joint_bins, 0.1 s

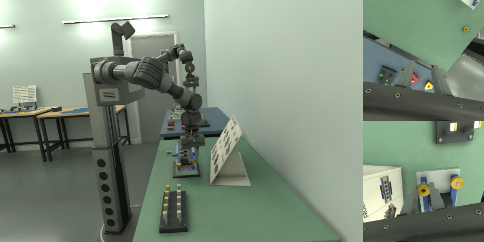R joints 90 38 -125 91 -55 0 -145, 521 -335 131, 0 1 -100, -95 -31 0, 24. L joints 120 39 -118 123 -71 15 -73, 451 269 361, 0 0 -100, -90 -44 0, 36. Torso joints 882. Base. Camera 645 -1278 552, -17 96 -23, 98 16 -6

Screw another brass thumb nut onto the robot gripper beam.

127 128 128 127 128 128 128 0 128 128 128 128 128 128 128 84 128 128 128 128
